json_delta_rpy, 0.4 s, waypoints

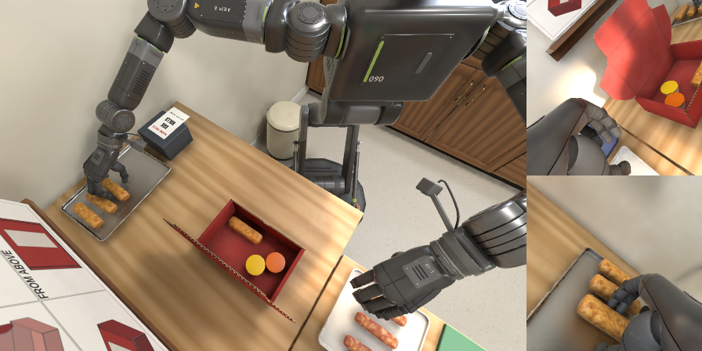R 266 -773 884, 13 -9 -99, 82 -55 15, 46, tips 14 16 124, 24 77 125, 6 77 125, -10 40 66, -21 39 60. L 534 -121 1035, 7 -16 -98, -42 89 -17, 32, tips 15 -23 124, 21 -70 125, 4 -71 125, -12 -71 122, -28 -73 110. Base. Camera 581 -317 1539, -48 -1 -88, -1 100 -1

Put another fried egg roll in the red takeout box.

{"right": {"position": {"x": 1.7, "y": -0.2, "z": -1.2}, "grip": 0.38, "thumb": {"thumb_x": 1.0, "thumb_y": 6.0, "thumb_z": 0.0}, "index": {"index_x": 0.0, "index_y": -5.0, "index_z": 0.0}, "middle": {"middle_x": 0.0, "middle_y": -3.8, "middle_z": 0.0}, "ring": {"ring_x": 0.0, "ring_y": 0.0, "ring_z": -0.1}, "little": {"little_x": 0.2, "little_y": -0.1, "little_z": 0.1}}, "left": {"position": {"x": -0.2, "y": 0.0, "z": 0.1}, "thumb": {"thumb_x": 0.1, "thumb_y": -0.1, "thumb_z": 0.0}, "index": {"index_x": 0.0, "index_y": -0.1, "index_z": 0.0}, "middle": {"middle_x": 0.0, "middle_y": 0.4, "middle_z": 0.0}, "ring": {"ring_x": 0.0, "ring_y": -0.1, "ring_z": 0.0}, "little": {"little_x": -0.1, "little_y": -0.1, "little_z": 0.0}}}
